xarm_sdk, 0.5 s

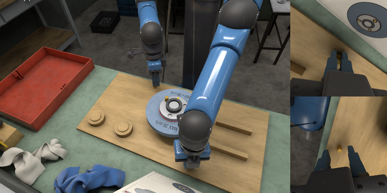R 365 -56 912, 0 0 -100, 88 47 0, 40. L 647 181 881, 0 0 -100, 44 -90 0, 11. Base. Camera 912 224 1526, -55 -35 -76, -43 90 -10
right.set_servo_cartesian([365.0, -56.4, 912.5, 179.8, 0.0, 118.2])
right.set_gripper_position(366)
left.set_servo_cartesian([646.8, 180.6, 881.5, -180.0, 0.1, 26.3])
left.set_gripper_position(102)
base.move(0.0, 0.0, 0.0)

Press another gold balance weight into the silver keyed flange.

right.set_servo_cartesian([365.5, -56.2, 912.6, 179.8, 0.0, 118.1])
left.set_servo_cartesian([639.2, 172.5, 918.4, -180.0, 0.0, 23.9])
left.set_gripper_position(0)
base.move(-0.1, -0.1, 0.0)
